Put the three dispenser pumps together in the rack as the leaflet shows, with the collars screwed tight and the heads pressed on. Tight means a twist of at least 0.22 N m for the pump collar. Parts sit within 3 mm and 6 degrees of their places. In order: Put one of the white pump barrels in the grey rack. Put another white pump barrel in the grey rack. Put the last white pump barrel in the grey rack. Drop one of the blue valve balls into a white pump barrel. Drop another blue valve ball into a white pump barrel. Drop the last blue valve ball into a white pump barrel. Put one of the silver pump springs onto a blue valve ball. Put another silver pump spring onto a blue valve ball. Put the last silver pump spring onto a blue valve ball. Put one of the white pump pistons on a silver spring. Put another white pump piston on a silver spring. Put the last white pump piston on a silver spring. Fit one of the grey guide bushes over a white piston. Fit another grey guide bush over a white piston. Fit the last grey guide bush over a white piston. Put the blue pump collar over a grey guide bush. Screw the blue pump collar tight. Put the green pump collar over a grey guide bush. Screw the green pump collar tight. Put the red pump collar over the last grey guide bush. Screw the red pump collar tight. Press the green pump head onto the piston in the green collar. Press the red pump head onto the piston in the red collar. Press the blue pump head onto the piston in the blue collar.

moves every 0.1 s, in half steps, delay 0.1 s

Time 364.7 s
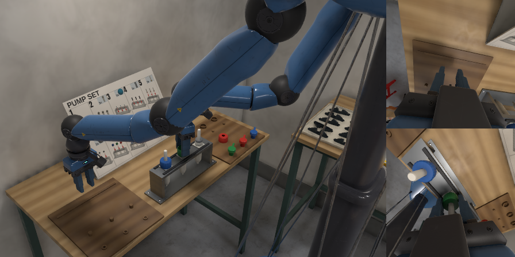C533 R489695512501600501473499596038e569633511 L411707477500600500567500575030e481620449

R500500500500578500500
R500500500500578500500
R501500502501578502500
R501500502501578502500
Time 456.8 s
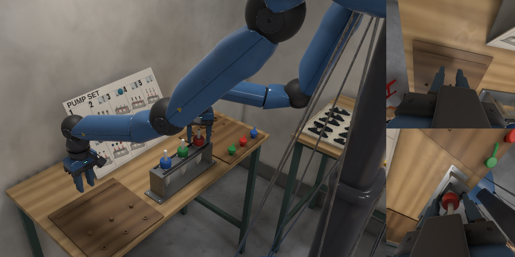C533 R504696528501600500598499519058e582637514 L411707477500600500567500575030e481620449

R500498500500440500500
R500500500500440500500
R500500500500440500500
R500500500500440500500
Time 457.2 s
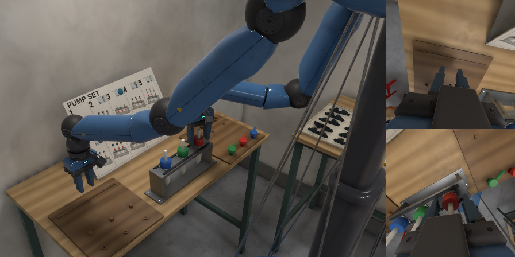C533 R503695528501600501580499561058e582637514 L411707477500600500567500575030e481620449

R500498500500440500500
R501498502499440498500
R500500500499440498500
R500500500500440500500
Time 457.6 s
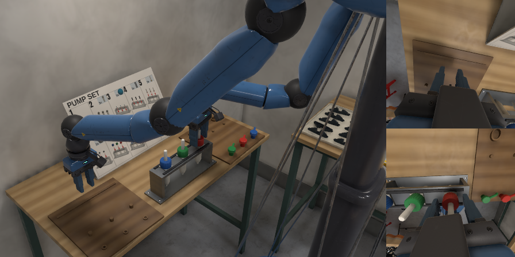C533 R503695528501600501544499590058e582637514 L411707477500600500567500575030e481620449

R502500499500440500500
R502500499500440500500
R500500500500438500500
R500498500500438500500
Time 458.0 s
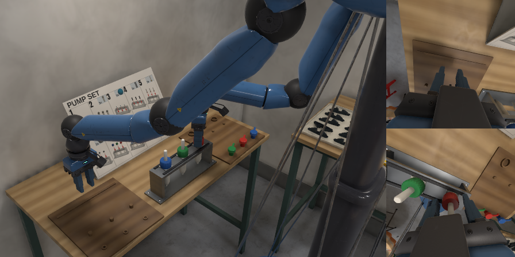C533 R503696528501600501499499600058e582637514 L411707477500600500567500575030e481620449

R500498500500448500500
R500500500500472500500
hold
hold
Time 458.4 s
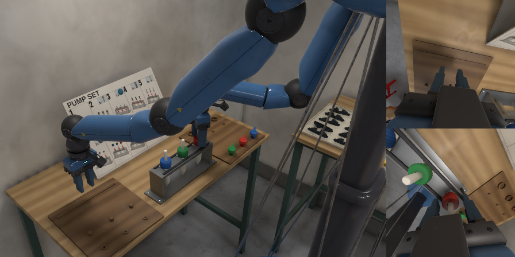C533 R503696528501600501469499595058e582637514 L411707477500600500567500575030e481620449

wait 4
R500498497500500500496
hold
R500500500
hold
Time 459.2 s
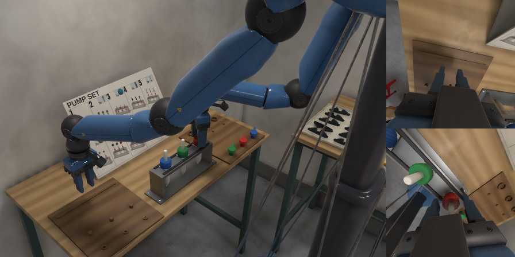C533 R503695528501600501469499595054e582637514 L411707477500600500567500575030e481620449

R500500500500500500496
hold
R500500500500500500496
hold
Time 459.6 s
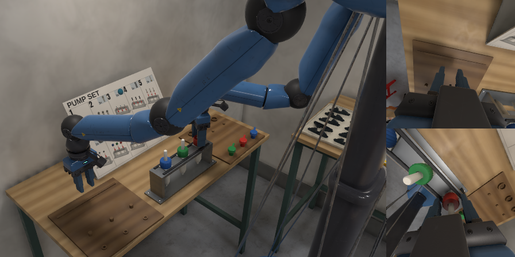C533 R503695528501600501469499595046e582637514 L411707477500600500567500575030e481620449

R500498500500500500496
hold
R502500499500500500496
hold
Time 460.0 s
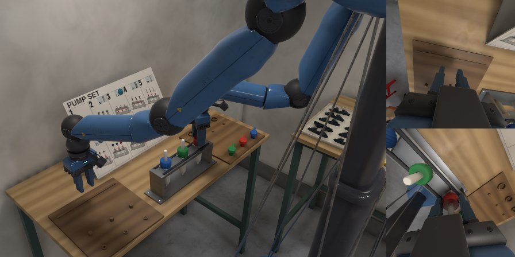C533 R503695528501600501469499595038e582637514 L411707477500600500567500575030e481620449

R502500499500500500496
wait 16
R500500500
hold
hold
R500500500500510500500
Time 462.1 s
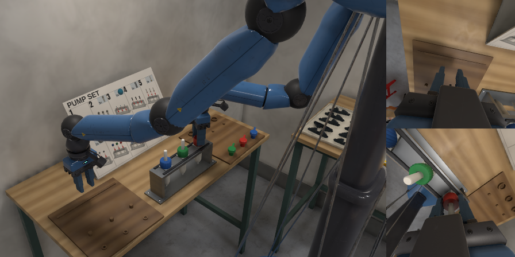C533 R503695528501600501469499595038e582637514 L411707477500600500567500575030e481620449

R501500502500538500500
R500500500500566500500
R500500500500578500500
R500500500501578502500
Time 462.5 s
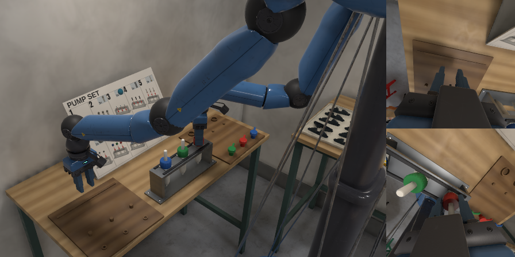C533 R503695528501600501511499599038e582637514 L411707477500600500567500575030e481620449

R500500500501578502500
R500500500500578500500
R500500500500578500500
R500500500500578500500
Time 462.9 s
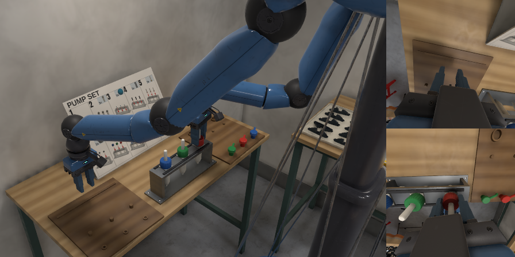C533 R503695528501600501565499576038e582637514 L411707477500600500567500575030e481620449

R500500500500578500500
R501500502500578500500
R501500502500578500500
R500500500500578500500
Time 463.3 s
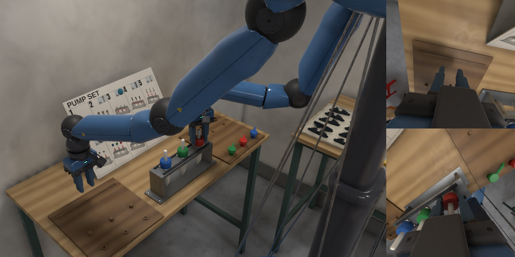C533 R503696528502600500597499526038e582637514 L411707477500600500567500575030e481620449

R500500500500578500500
R500500500500578500500
R500500500500578500500
R500500500501578502500
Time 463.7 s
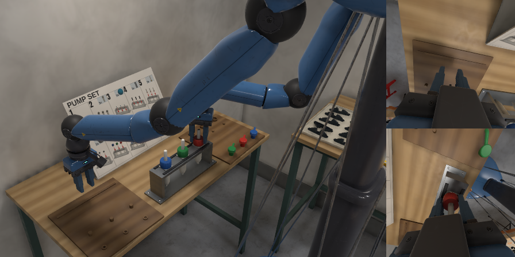C533 R504696528501600499594498467038e582637514 L411707477500600500567500575030e481620449

R502500499503578500500
R500500500502578499500
R501500502499578498500
R501500502500578500500
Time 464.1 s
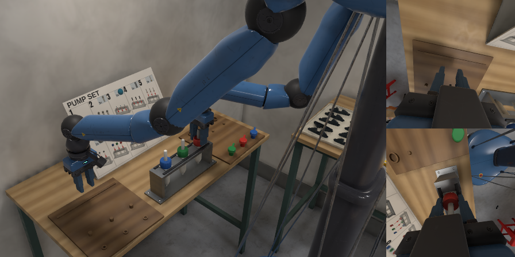C533 R504696528501600499560498420038e582637514 L411707477500600500567500575030e481620449

R502500499500570500500
R500500500500540500500
hold
hold
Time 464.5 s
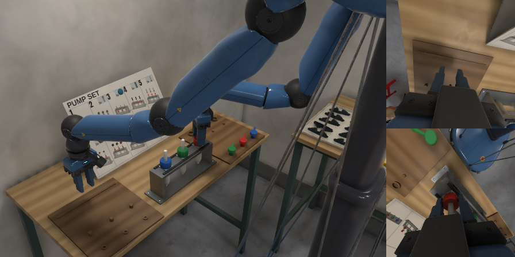C533 R504696528500600498531498405038e582637514 L411707477500600500567500575030e481620449

R500500500500500500520
hold
hold
hold
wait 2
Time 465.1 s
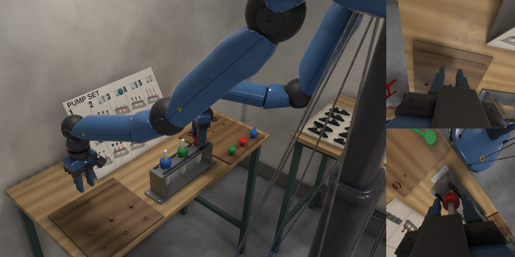C533 R504696528500600498531498405058e582637514 L411707477500600500567500575030e481620449

hold
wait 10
R500498500500492500500
R500498500500470500500
R500500500500448500500
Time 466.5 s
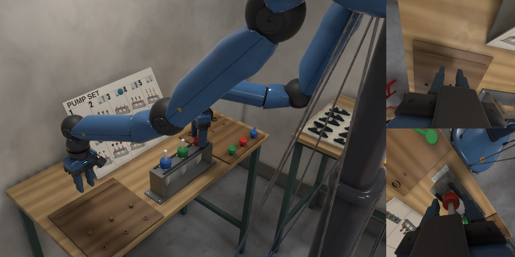C533 R504696528500600498540498408058e582637514 L411707477500600500567500575030e481620449

R502500499500440500500
R502500499500440500500
R502500499500440500500
R500500500500440500500
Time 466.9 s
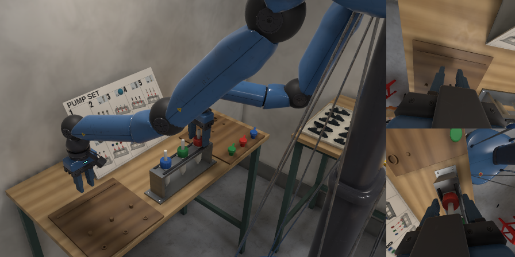C533 R504696528501600499577498436058e582637514 L411707477500600500567500575030e481620449

R500498500500440500500
R500498500500440500500
R500500500500440500500
R500500500500440500500
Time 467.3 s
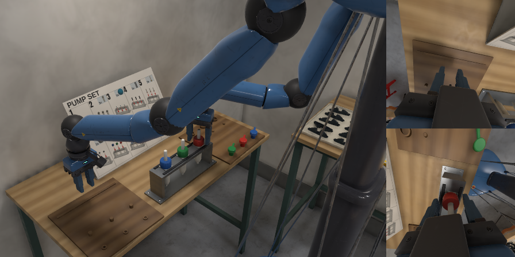C533 R504696528502600499597498477058e582637514 L411707477500600500567500575030e481620449

R502500499500438500500
R502500499500438500500
R500500500500440500500
R498498501500440500500
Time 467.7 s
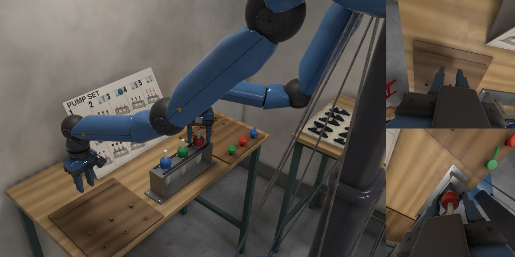C533 R504696528502600500597498524058e582637514 L411707477500600500567500575030e481620449

R500498500500440500500
R500500500500440500500
R500500500500440500500
R500500500500440500500
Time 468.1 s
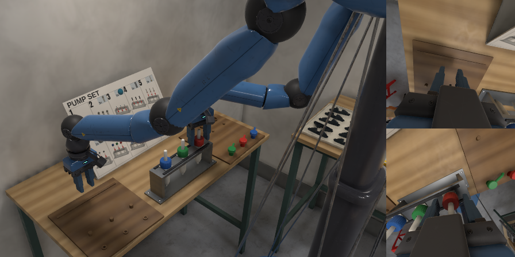C533 R503696528501600501576498565058e582637514 L411707477500600500567500575030e481620449

R501500502500440500500
R501500502500440500500
R500498500500440500500
R500498500500440500500
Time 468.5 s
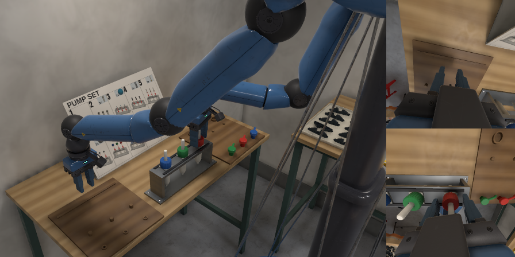C533 R503696528501600501539498592058e582637514 L411707477500600500567500575030e481620449

R502500499500440500500
R500500500500440500500
R500500500500438500500
R500498500500438500500
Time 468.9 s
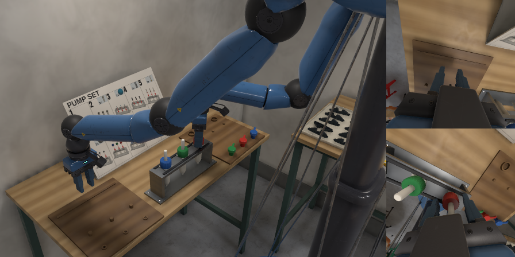C533 R503696528500600502493498600058e582637514 L411707477500600500567500575030e481620449

R500498500500448500500
R500500500500472500500
R500500500500492500500
hold
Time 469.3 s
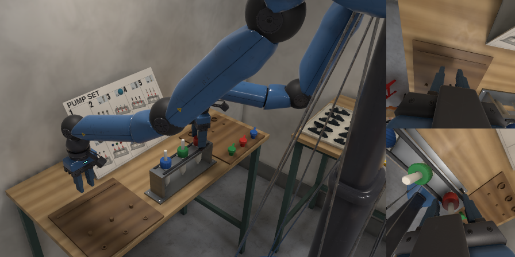C533 R503696528500600502469498595058e582637514 L411707477500600500567500575030e481620449

hold
hold
hold
hold
R500500500500500500496
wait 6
R500498500500500500496
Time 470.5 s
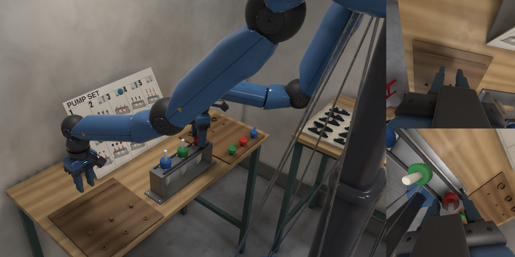C533 R503696528500600502469498595054e582637514 L411707477500600500567500575030e481620449

hold
R500500500500500500496
hold
R502500499500500500496
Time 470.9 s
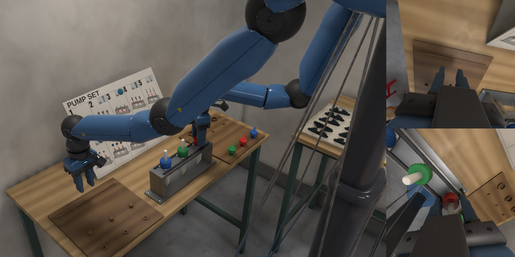C533 R503696528500600502469499595046e582637514 L411707477500600500567500575030e481620449

hold
R501498502500500500496
hold
R500500500500500500496
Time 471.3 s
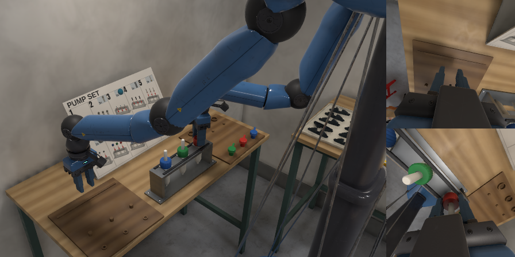C533 R504696528500600501469499595038e582637514 L411707477500600500567500575030e481620449

R500500500
hold
hold
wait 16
R500500500500510500500
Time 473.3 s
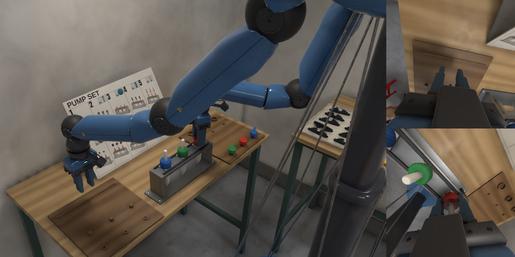C533 R504696528500600501469499595038e582637514 L411707477500600500567500575030e481620449

R500500500500540500500
R500500500500566500500
R500500500500576500500
R500500500500578500500
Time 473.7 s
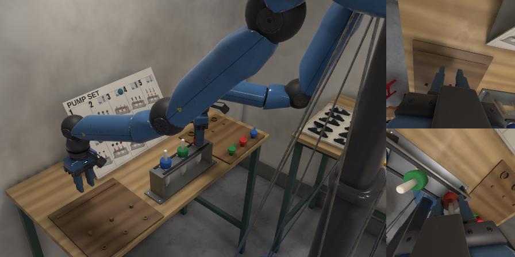C533 R504696528501600501504499600038e582637514 L411707477500600500567500575030e481620449

R500500500500578500500
R500500500500578500500
R500500500501578502500
R500500500501578502500
